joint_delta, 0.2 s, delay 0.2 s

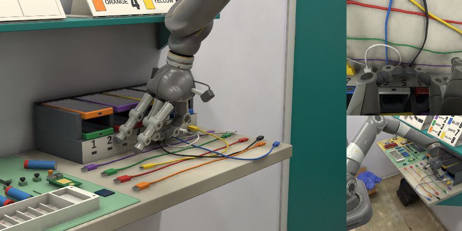R joints -49 61 -49 88 -102 -54 74, 711 212 21, 23 10 -97, -14 99 6, 0, tips 0 -12 158, 30 118 162, 0 8 160, -30 115 165. Torso joints 780. Camera -204 1061 352, 70 -68 -22, -70 -72 -1

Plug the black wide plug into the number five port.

R507506501486500496507501t500501500i500499501m500497498r500505496
